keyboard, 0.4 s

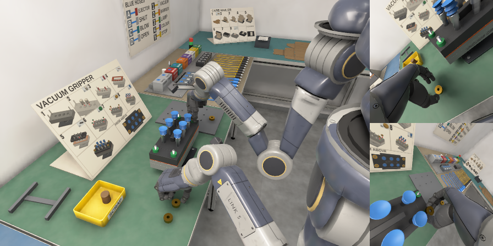R 34 476 725, 0 100 1, -18 -1 98, 18, tips 16 29 124, 24 61 126, 6 63 126, -10 42 56, -22 41 51. L -27 566 433, 0 100 0, 92 0 -39, 37, tips 15 -21 125, 24 -73 126, 6 -73 126, -10 -40 66, -22 -39 59. Base. Camera 1411, 0 57 82, 100 0 0

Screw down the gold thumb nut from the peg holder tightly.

R> z16 thumb -1 -19 3 index 1 16 2 middle 0 16 3 ring 1 -1 2 little 0 0 1
